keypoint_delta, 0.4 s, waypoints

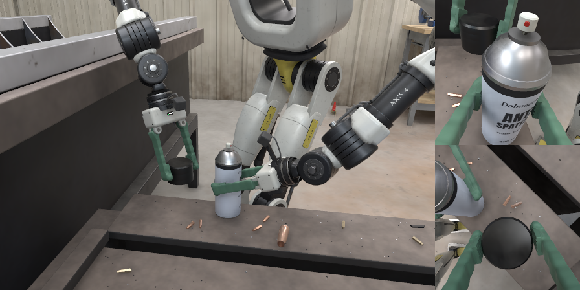R -93 393 802, 26 93 -25, -71 1 -71, 67. L 22 433 806, -79 41 45, 50 0 87, 62. Camera 520, 0 38 93, 100 0 0

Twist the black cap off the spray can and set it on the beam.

R501580501491501490506499505 L499500501496500491505500507
